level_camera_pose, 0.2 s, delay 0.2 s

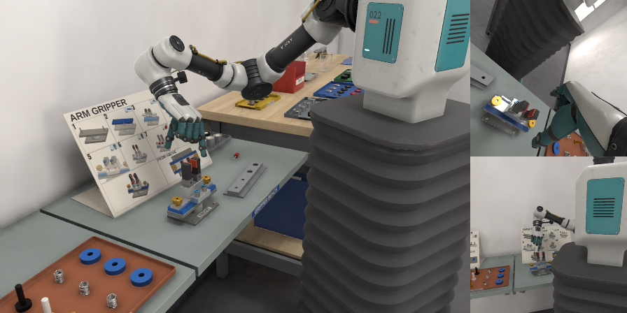R -128 397 944, -9 98 -18, 86 -1 -50, 68, tips 15 -10 123, 15 101 125, 7 43 74, -10 40 66, -22 39 59. Base. Camera 591, 0 41 91, 100 1 0
R468599486491598482586499450068t500500500i500500500m500500500r500500500l500500500 B500500500

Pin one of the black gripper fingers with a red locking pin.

R468599486491598482586499450058t500510500i500493500m500500499l500501500
